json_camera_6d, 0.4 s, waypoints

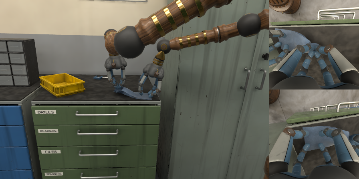R 67 17 1115, -33 89 30, -65 -45 61, 55, tips 0 -38 179, 36 0 179, 0 36 179, -37 0 179. L -94 -24 1116, 11 94 32, -68 31 -67, 5, tips 0 13 180, 13 2 180, -2 -11 181, -13 -2 180. Camera 1344, 3 -95 -31
{"right": {"position": [0.067, 0.017, 1.115], "rotation": [-0.681, -0.009, -0.732, -0.652, -0.448, 0.612], "gripper": 0.055, "thumb": [0.000, -0.038, 0.179], "index": [0.036, 0.000, 0.179], "middle": [0.000, 0.036, 0.179], "ring": [-0.037, 0.000, 0.179]}, "left": {"position": [-0.094, -0.024, 1.116], "rotation": [0.725, 0.140, -0.674, -0.679, 0.307, -0.667], "gripper": 0.005, "thumb": [0.000, 0.013, 0.180], "index": [0.013, 0.002, 0.180], "middle": [-0.002, -0.011, 0.181], "ring": [-0.013, -0.002, 0.180]}}

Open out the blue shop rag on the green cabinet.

{"right": {"position": [0.062, 0.015, 1.113], "rotation": [-0.669, -0.003, -0.743, -0.664, -0.447, 0.600], "gripper": 0.068, "thumb": [0.000, -0.047, 0.178], "index": [0.038, 0.000, 0.178], "middle": [0.000, 0.038, 0.178], "ring": [-0.045, 0.000, 0.178]}, "left": {"position": [-0.094, -0.024, 1.116], "rotation": [0.725, 0.140, -0.674, -0.679, 0.307, -0.667], "gripper": 0.000, "thumb": [0.000, 0.000, 0.172], "index": [-0.005, 0.000, 0.169], "middle": [0.000, 0.009, 0.168], "ring": [0.005, 0.000, 0.169]}}
